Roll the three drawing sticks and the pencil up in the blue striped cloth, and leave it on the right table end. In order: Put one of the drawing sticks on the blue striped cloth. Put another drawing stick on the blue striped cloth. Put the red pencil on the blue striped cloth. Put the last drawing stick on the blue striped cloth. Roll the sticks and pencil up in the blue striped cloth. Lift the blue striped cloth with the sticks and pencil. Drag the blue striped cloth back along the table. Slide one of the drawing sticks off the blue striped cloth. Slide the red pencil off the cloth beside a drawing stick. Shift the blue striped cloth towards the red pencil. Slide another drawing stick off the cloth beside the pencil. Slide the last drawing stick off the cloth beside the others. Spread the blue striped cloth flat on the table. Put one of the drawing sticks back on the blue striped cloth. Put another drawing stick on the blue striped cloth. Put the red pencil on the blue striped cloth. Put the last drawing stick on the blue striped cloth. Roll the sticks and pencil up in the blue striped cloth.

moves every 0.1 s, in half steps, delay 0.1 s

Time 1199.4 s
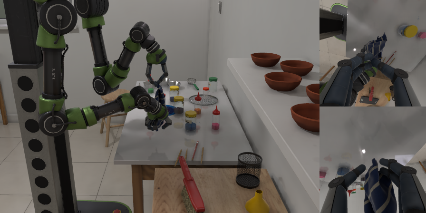C522 R495658595500582557400496505032t500475646i512524647m488523646e398620532 L495610606500600490599501515000t500504641i512493645m488494645e432620640

Rt500504500i500496500m500497500
Rt500505499i500496499
Rt500503500i500497500
Rt500505498i500496499m500496499
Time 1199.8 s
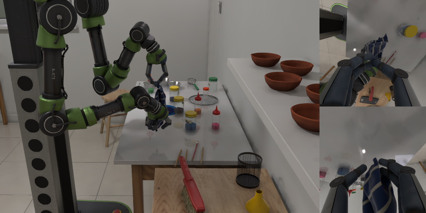C522 R495658594500582557400496505026t500479645i512521646m488521646e398620532 L495610606500600490599501515000t500504641i512493645m488494645e432620640

Rt500503500i500497500m500497500
Rt500503499i500498499
Rt500510497i500492498m500493498
Rt500517493i500486495m500486495
